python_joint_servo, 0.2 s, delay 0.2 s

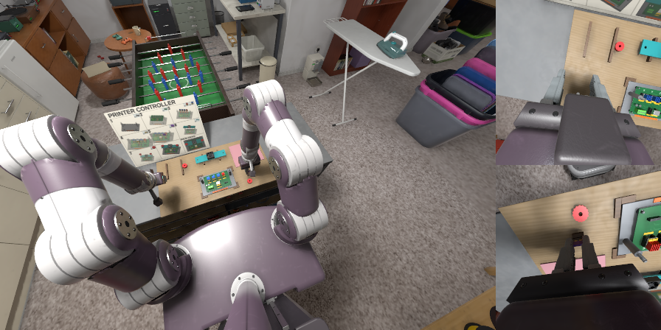R joints -4 35 30 105 0 9 4, 393 -166 52, 1 0 -100, 0 100 0, 18. L joints 10 20 31 120 -1 -21 -9, 438 255 132, 48 8 -87, 3 -100 -8, 49. Torso joints 828. Base. Camera 6 -22 808, 48 -17 -86, -33 -94 0
right.servo_j([-0.069, 0.616, 0.518, 1.839, -0.001, 0.156, 0.073])
right.gripper.move(0.018)
left.servo_j([0.176, 0.355, 0.547, 2.100, -0.014, -0.368, -0.154])
left.gripper.move(0.049)
torso.move(0.828)
base.move(0.000, 0.000, 0.000)

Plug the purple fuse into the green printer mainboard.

right.servo_j([-0.068, 0.601, 0.512, 1.847, 0.000, 0.172, 0.072])
right.gripper.move(0.000)
